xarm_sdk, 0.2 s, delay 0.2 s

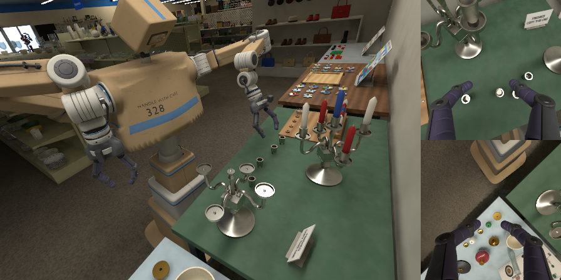R 288 -326 261, 0 0 -100, 62 78 1, 36, tips 0 -27 146, 0 26 146. L 426 253 187, 50 -8 -86, -15 -99 0, 67, tips 0 42 146, 0 -42 146. Base. Camera 803 -426 637, -63 57 -53, 72 69 -12
right.set_servo_cartesian([287.9, -325.7, 261.4, 179.7, 0.0, 141.4])
right.set_gripper_position(244)
right.move_thumb(0.0, -26.9, 145.7)
right.move_index(0.0, 26.0, 146.2)
left.set_servo_cartesian([426.0, 253.4, 186.8, -180.0, -30.6, -8.6])
left.set_gripper_position(454)
left.move_thumb(0.0, 42.1, 145.7)
left.move_index(0.0, -41.9, 146.1)
base.move(0.0, 0.0, 0.0)

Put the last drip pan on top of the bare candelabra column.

right.set_servo_cartesian([287.8, -325.5, 261.5, 179.8, 0.1, 141.4])
right.move_index(0.0, 26.5, 146.1)
left.set_servo_cartesian([410.6, 340.3, 169.5, -179.9, -30.2, 2.8])
left.set_gripper_position(457)
left.move_thumb(0.0, 42.3, 145.8)
left.move_index(0.0, -42.2, 146.1)
base.move(0.0, 0.1, 0.0)
